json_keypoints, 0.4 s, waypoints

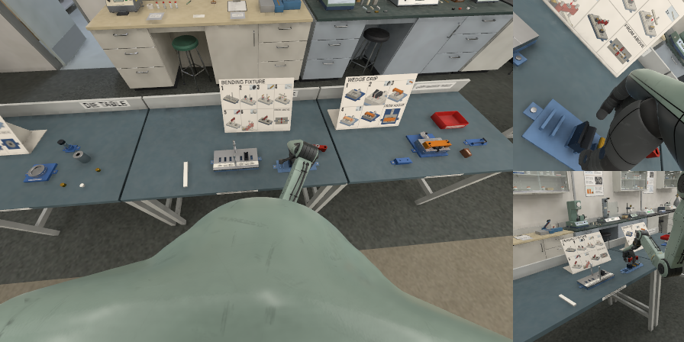R 624 -138 71, 3 -13 -99, 98 18 0, 35, tips 20 19 149, 20 93 150, 8 53 90, -14 49 80. Camera 96 6 834, 49 5 -87, 10 -100 0
{"arm": {"points": [620.2, -121.5, 189.6, 596.6, -142.6, 70.6, 650.6, -132.7, 70.9], "thumb": [19.9, 18.8, 148.6], "index": [20.0, 92.9, 150.1], "middle": [8.1, 52.8, 89.6], "ring": [-13.5, 48.6, 80.1]}}

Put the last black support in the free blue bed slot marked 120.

{"arm": {"points": [621.2, -120.7, 158.3, 601.6, -142.1, 39.7, 646.1, -133.6, 39.5], "thumb": [19.9, 24.7, 148.6], "index": [20.0, 84.9, 150.1], "middle": [8.1, 52.8, 89.7], "ring": [-13.5, 48.6, 80.2]}}
